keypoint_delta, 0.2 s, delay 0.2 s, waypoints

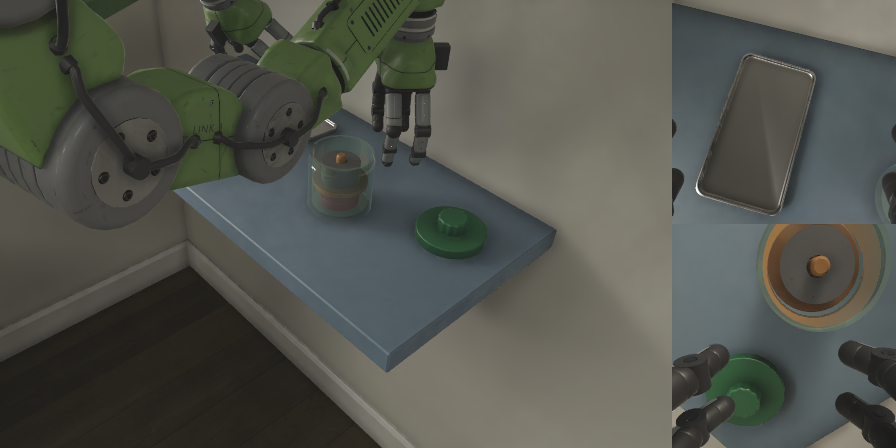R 101 456 746, 0 100 0, -10 0 99, 66, tips 18 -41 146, 18 41 146, -18 42 146, -18 -41 146. L -86 436 910, 34 85 39, 81 -5 -58, 126, tips 19 74 147, 18 -74 146, -18 -74 146, -18 75 147. Base. Camera 1446, 3 63 78, 100 -4 0

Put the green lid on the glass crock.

R530500490563500530437500470t500500500i500501501m500500500r500500500 L523506453512487511516489517t500500500i500500500m500500500r500499499 B500500500
